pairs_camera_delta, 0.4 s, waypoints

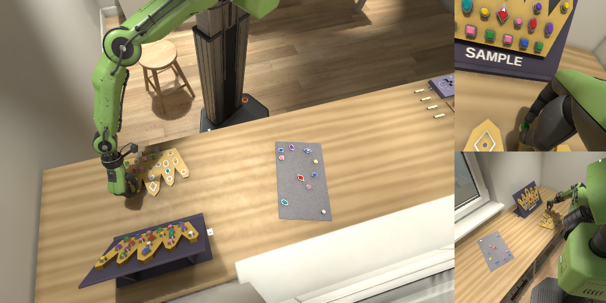R -342 141 838, 21 39 90, -17 92 -36, 3, tips 15 34 124, 16 60 125, 6 45 63, -10 43 56. Base. Camera 882, 0 -42 -91

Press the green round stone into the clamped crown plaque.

position x=-32 y=-18 z=+14 rotation rx=+1.2 ry=+1.1 rz=+2.9 grip=-3 thumb thumb_x=+1 thumb_y=+9 thumb_z=-3 index index_x=+1 index_y=-8 index_z=-2 middle middle_x=+0 middle_y=+0 middle_z=+0 ring ring_x=+0 ring_y=+0 ring_z=+0 | base forward=+0 left=+0 turn_left=+0.0
